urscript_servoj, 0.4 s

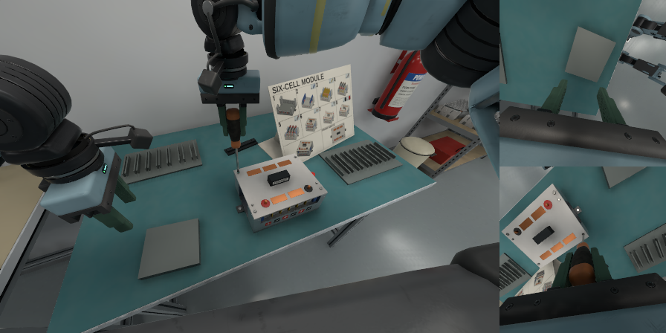R joints 145 10 -108 77 -57 87 71, 516 -26 251, -3 0 -100, 16 99 -1, 29. L joints 123 50 -79 128 105 -100 2, 371 195 193, -1 0 -100, -98 -21 1, 52. Torso joints 420. Base. Head -9 47. Camera 185 -12 477, 67 -10 -73, -15 -99 0
servoj([2.5373, 0.1769, -1.8793, 1.3451, -0.9976, 1.5259, 1.2318]) # right
rq_move(188) # right
servoj([2.1505, 0.8671, -1.3846, 2.2402, 1.8346, -1.7446, 0.0431]) # left
rq_move(134) # left
set_torso([0.420])
set_base([0.000, 0.000, 0.0000])
set_head([-0.1514, 0.8206])

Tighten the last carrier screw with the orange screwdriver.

servoj([2.6023, 0.1498, -1.9962, 1.3508, -0.9018, 1.4328, 2.0637]) # right
rq_move(255) # right
servoj([2.1504, 0.8673, -1.3846, 2.2376, 1.8345, -1.7452, 0.0405]) # left
set_base([0.000, 0.000, 0.0002])
